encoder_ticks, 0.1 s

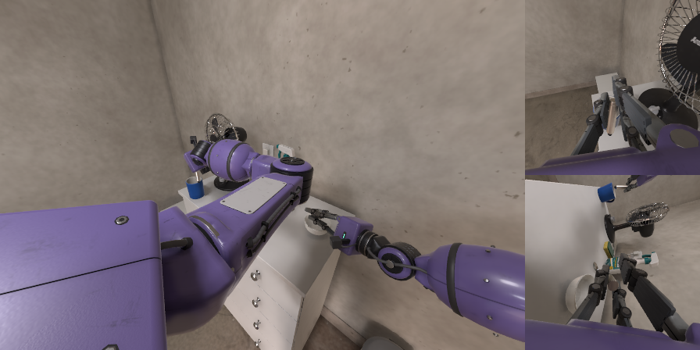R joints 94 38 -99 96 -75 -16 -83, 561 230 136, 28 93 -22, 48 6 88, 13. L joints 94 23 110 95 133 38 -30, 440 788 193, 22 82 -52, 97 -15 18, 13. Torso joints 527. Camera 102 60 546, 65 58 -48, 67 -74 0
3117,2484,919,3137,1196,1867,1102,13,3119,2307,3300,3128,3559,2476,1705,13,527

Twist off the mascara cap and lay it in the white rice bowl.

3134,2478,883,3153,1460,1796,1074,7,3016,2309,3267,3099,3726,2440,1654,7,527
